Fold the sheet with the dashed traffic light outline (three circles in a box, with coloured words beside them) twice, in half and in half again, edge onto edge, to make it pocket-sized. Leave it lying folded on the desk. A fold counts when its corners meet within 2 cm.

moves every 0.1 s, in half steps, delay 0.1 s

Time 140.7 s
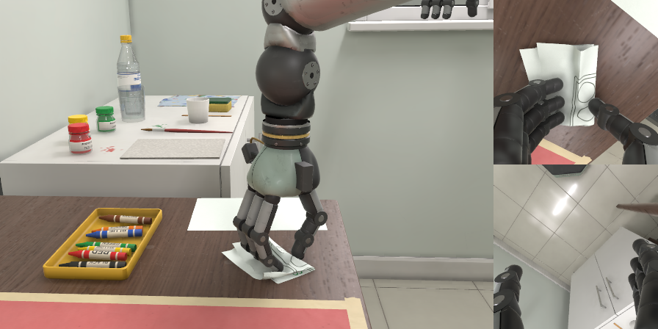C517 R606500524500600500424500435126t500425645i523574647m500574647r477574647e683422516 L511574404498600499589503546027t500524644i523476646m500479646r477480646e571477369

L502486500
L502484500
L504482499
L504480499
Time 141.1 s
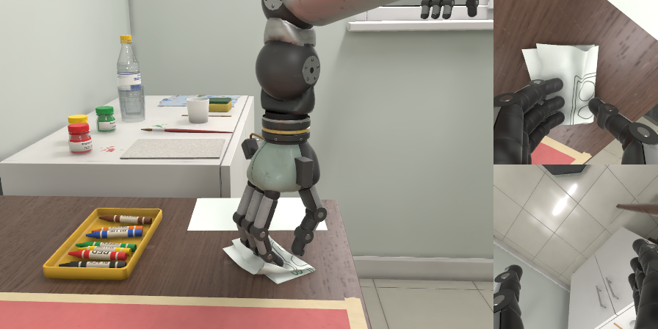C517 R606500524500600500424500435126t500425645i523574647m500574647r477574647e684422516 L510572404498600499589503546027t500524645i523477646m500479646r477480646e571476368

L504478497
L502484498
hold
hold
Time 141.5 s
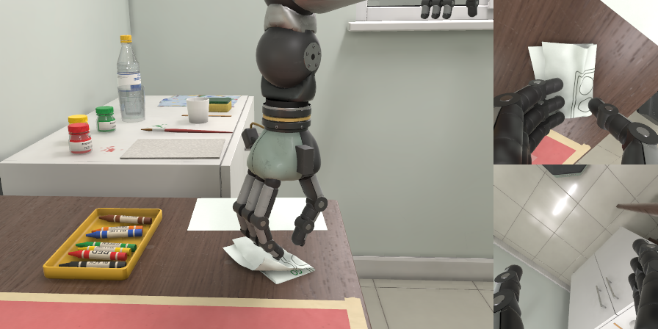C517 R606500524500600500424500435126t500425645i523574647m500574647r477574647e684422516 L511569404498600499589503546027t500524645i523477646m500479646r477480646e571476367

L504486497
L505476493
L508474488
L511478482
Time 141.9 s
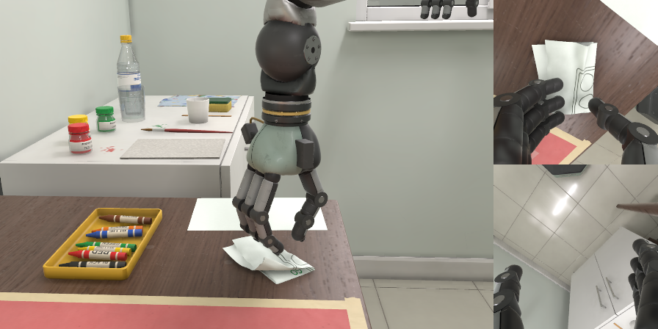C517 R606500524500600500424500435126t500425645i523574647m500574647r477574647e684422516 L511566403498600499589503546027t500524645i523477646m500479646r477480646e572475365

L515482479
L518488478
L512494486
hold
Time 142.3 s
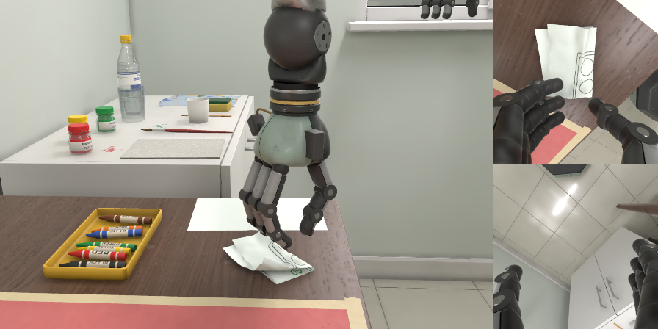C517 R606500524500600500424500435126t500425645i523574647m500574647r477574647e684422516 L514563398498600499589503546027t500524645i523477646m500479646r477480646e574475361

hold
hold
L504496499t500507500i500487501m500490500r500488501
Li500485502r500485502
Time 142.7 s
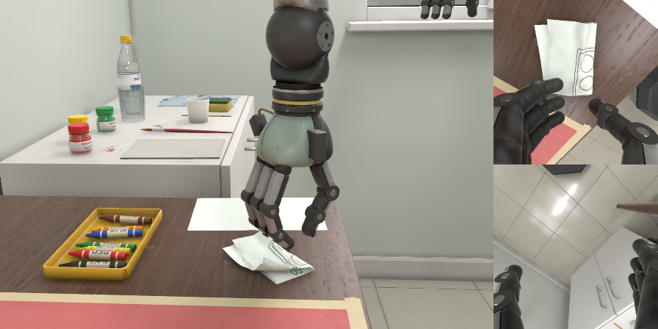C517 R606500525500600500424500435126t500425645i523574647m500574647r477574647e683422516 L514563398498600499589503546027t500524645i523476646m500479646r477480646e574475361

Li500485502r500485502
Li500484500r500485501
Li500484500r500484500
Li500484499r500484500
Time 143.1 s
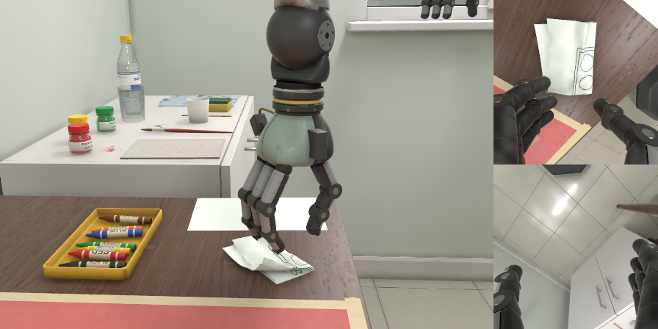C517 R606500524500600500424500435126t500425645i523574647m500574647r477574647e683422516 L514563398498600499589503546043t500531645i523457648m500469646r477461648e574475361

Li500485498r500484499
Li500487498r500484498
Li500490499r500487498
Li500493499r500490498
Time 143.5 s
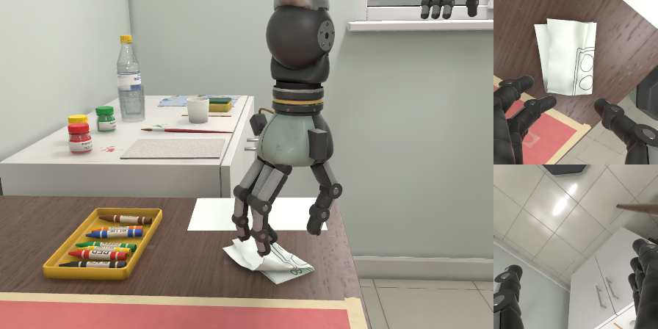C517 R606500524500600500424500435126t500425645i523574647m500574647r477574647e683422516 L514563398498600499589503546044t500531645i523439647m500469646r477442647e574475361

Li500494499r500493499
Li500495499r500494499
L504498501i500496500r500495500
L505506505i500496500r500495500
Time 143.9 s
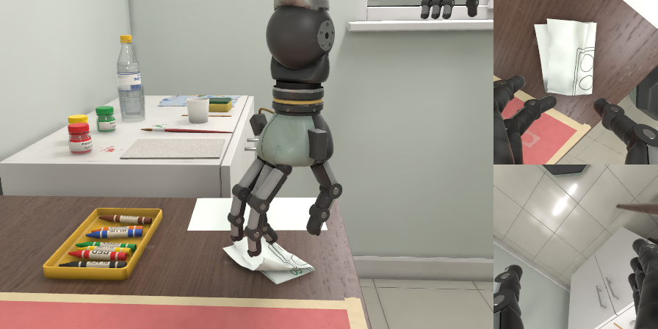C517 R606500524500600500424500435126t500425645i523574647m500574647r477574647e683422516 L514563398498600499589503546044t500531645i523432646m500469646r477433646e574475361

L506514509i500496500r500496499
L505516507i500496499r500495499
L505518503i500495499r500495499
L504518499i500495499
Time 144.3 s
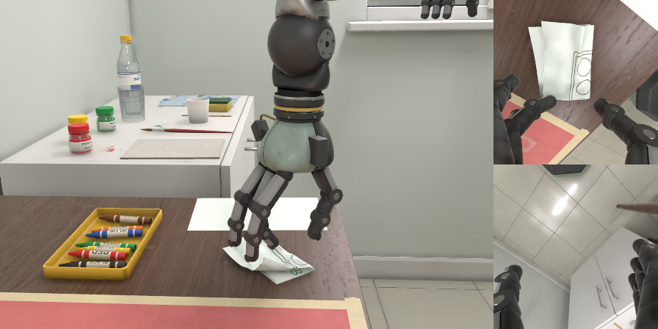C517 R606500524500600500424500435126t500425645i523574647m500574647r477574647e683422516 L514567400498600499589503546044t500531645i523427645m500469646r477427645e574476362

L504516497i500496499r500496499
L505512493i500496499r500495498
L503510491i500496498r500495498
L503510491i500496498r500496498
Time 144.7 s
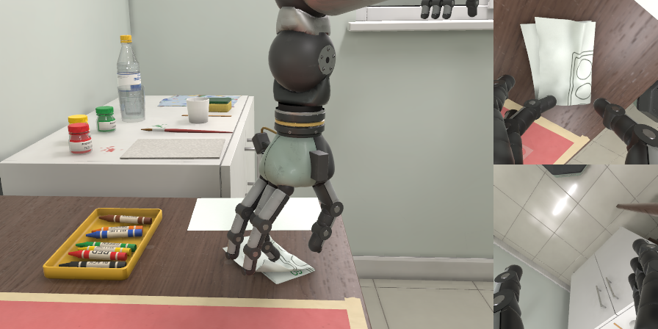C517 R606500524500600500424500435126t500425645i523574647m500574647r477574647e684422516 L514570399498600499589503546044t500531645i523422644m500469646r477421644e574477361

L505510493i500496499r500497499
L505508493
L503506495i500499500
hold
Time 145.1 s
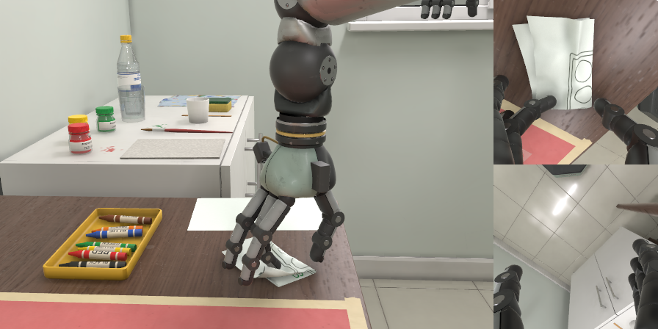C517 R606500524500600500424500435126t500425645i523574647m500574647r477574647e684422516 L515573397498600499589503546044t500531645i523417643m500469646r477417642e574477361

hold
hold
L502498500
L502502500
L504504499
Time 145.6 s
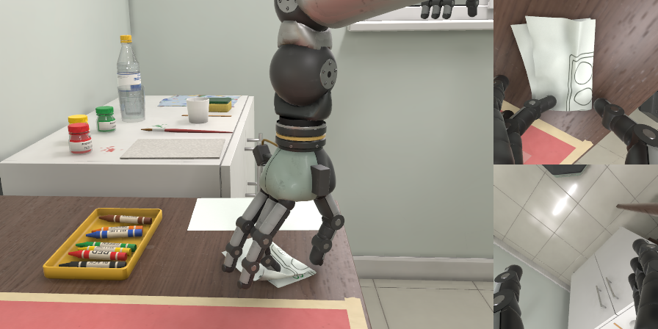C517 R606500524500600500424500435126t500425645i523574647m500574647r477574647e684422516 L514574397498600499589503546044t500531645i523418643m500469646r477417642e574478361

L504504499
L502502500
L502502502
hold
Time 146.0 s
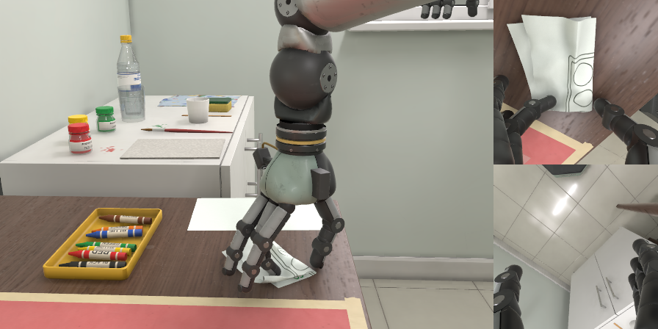C517 R606500524500600500424500435126t500425645i523574647m500574647r477574647e683422516 L515574397498600499589503546044t500531645i523418643m500469646r477417642e574478361

L502500500
Lt500500501
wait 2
Lt500500501
L502500500500500500500
hold
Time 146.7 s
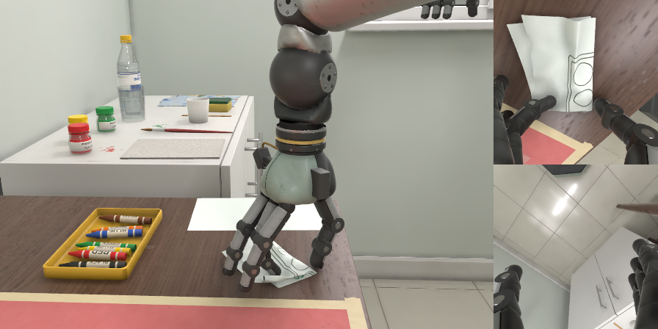C517 R606500524500600500424500435126t500425645i523574647m500574647r477574647e683422516 L514574397498600499589502546044t500531646i523418643m500469646r477417642e574478361

L502500502500500498500t500501500
Lt500501499
hold
L504498499500500502500t500501498
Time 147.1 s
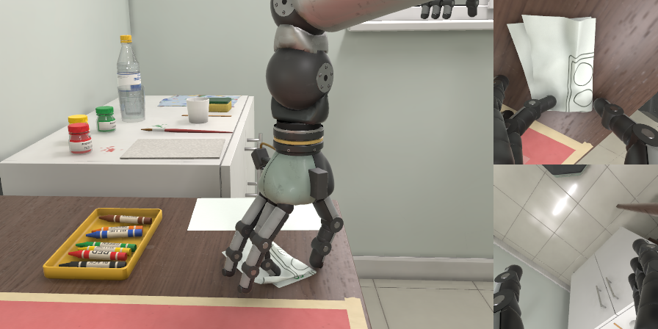C517 R606500524500600500424500435126t500425645i523574647m500574647r477574647e683422516 L514575397499600499589501546044t500531645i523418643m500469646r477417642e574478362

hold
Lt500500499
Lt500500501
hold
L502498500
hold
Lt500499500
